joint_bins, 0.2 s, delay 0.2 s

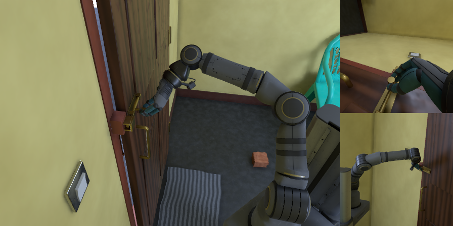R joints -42 -42 -95 76 9 71 -129, 242 -438 1206, 52 -52 -68, 71 71 0, 15, tips 12 22 105, 17 51 105, 3 48 104. Torso joints 569. Camera 544 110 1813, -42 -57 -71, -81 58 1

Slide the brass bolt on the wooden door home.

155 140 152 146 139 124 132 105 128 124 128 128 135 128 128 136 129 128
